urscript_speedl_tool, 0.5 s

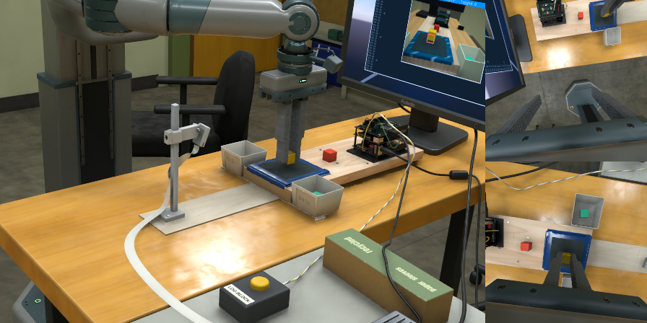R 111 482 1220, 0 100 0, -78 0 -62, 20. L 109 276 1560, 0 100 0, -78 0 -63, 128. Camera 544, 2 38 92, 100 -5 0

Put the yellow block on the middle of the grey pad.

speedl(in_tool([0.000, 0.002, 0.003, 0.00, 0.00, 0.00]), a=5) # right
rq_move(227) # right
speedl(in_tool([0.000, 0.000, 0.000, 0.00, 0.00, 0.00]), a=5) # left
rq_move(0) # left
